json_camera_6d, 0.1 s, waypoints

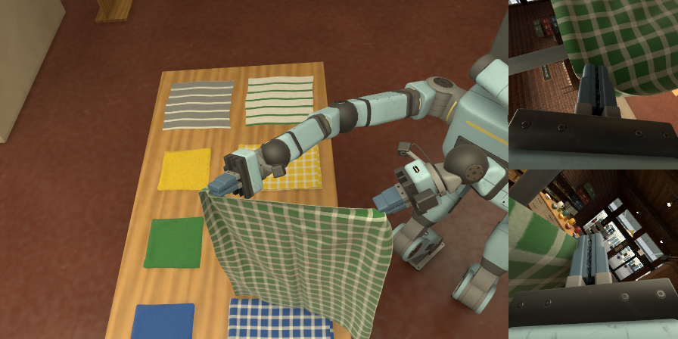R -77 41 948, -72 42 -55, -20 -89 -41, 2. L 256 71 891, -86 47 22, 50 65 58, 2. Camera 1433, -10 -59 -80
{"right": {"position": [-0.077, 0.041, 0.948], "rotation": [0.666, 0.182, -0.723, -0.205, -0.888, -0.412], "gripper": 0.002}, "left": {"position": [0.256, 0.071, 0.891], "rotation": [-0.126, -0.605, 0.786, 0.499, 0.646, 0.577], "gripper": 0.002}}

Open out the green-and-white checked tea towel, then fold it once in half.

{"right": {"position": [-0.078, 0.048, 0.945], "rotation": [0.677, 0.184, -0.713, -0.184, -0.895, -0.406], "gripper": 0.003}, "left": {"position": [0.258, 0.082, 0.885], "rotation": [-0.130, -0.604, 0.786, 0.499, 0.645, 0.579], "gripper": 0.003}}
